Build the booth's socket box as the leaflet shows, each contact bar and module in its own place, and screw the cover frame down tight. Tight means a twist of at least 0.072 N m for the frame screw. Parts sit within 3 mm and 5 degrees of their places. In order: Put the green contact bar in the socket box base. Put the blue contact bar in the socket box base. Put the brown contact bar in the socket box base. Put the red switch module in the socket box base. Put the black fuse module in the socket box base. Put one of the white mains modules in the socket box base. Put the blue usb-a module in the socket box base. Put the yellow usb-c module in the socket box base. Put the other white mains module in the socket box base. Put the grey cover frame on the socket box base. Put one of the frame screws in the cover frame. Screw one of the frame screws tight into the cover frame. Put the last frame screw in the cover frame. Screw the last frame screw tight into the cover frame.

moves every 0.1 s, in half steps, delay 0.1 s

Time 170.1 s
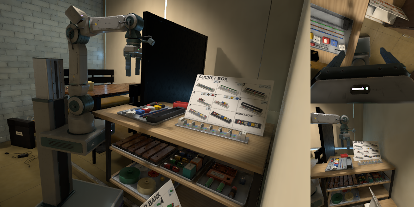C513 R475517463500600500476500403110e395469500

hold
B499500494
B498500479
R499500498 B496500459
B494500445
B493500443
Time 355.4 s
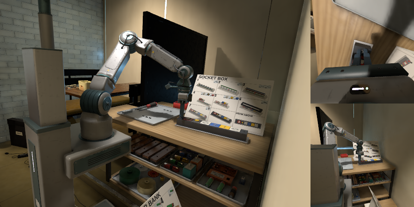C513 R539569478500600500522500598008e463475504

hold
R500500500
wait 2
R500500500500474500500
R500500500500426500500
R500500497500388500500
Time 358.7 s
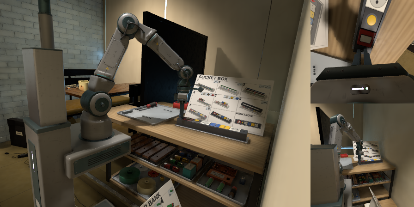C513 R539569478500600500479500402008e466461472

hold
R499500498
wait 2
R500500500498516501500
R500500500498546501500
R500500500500572500500
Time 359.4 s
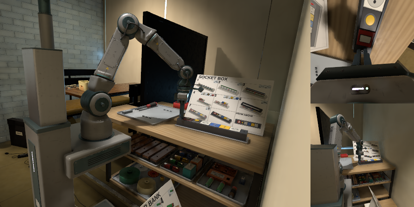C513 R539569478500600499471499404008e466461472

R502500499500580500500
R500500497500582500500
R502500499500582500500
R498502501500582500497
R500500500500484500500
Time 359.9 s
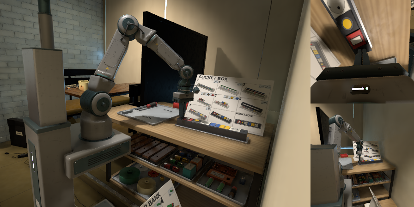C513 R539569478499600500416500445002e466462476

hold
hold
hold
hold
R500500500500500500515
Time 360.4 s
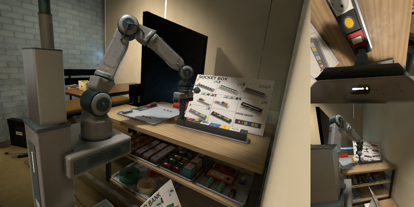C513 R539569478499600500425499434000e466462475

hold
hold
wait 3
R499500498500496500500
hold
hold
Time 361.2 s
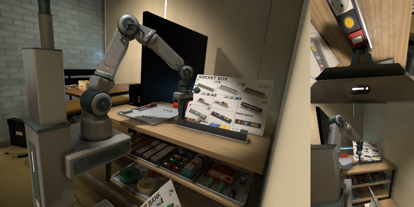C513 R539569478499600500425499434015e466462475

hold
hold
hold
R501500502500500500485
hold
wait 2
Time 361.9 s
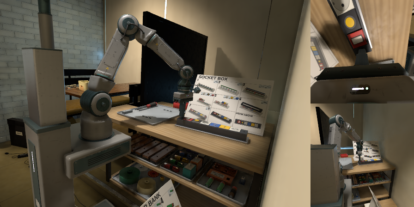C513 R539569478499600500426499433000e466462475

hold
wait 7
R500500500500500500515
hold
hold
hold
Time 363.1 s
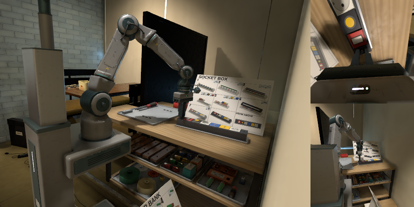C513 R539569478499600500426499433015e466462475

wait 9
R500502500
hold
R498504501
hold
hold
hold
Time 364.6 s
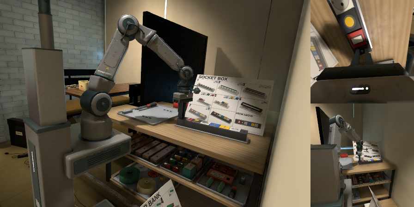C513 R539569478499600500426499433015e466462475

R500500500500500500485
hold
hold
hold
hold
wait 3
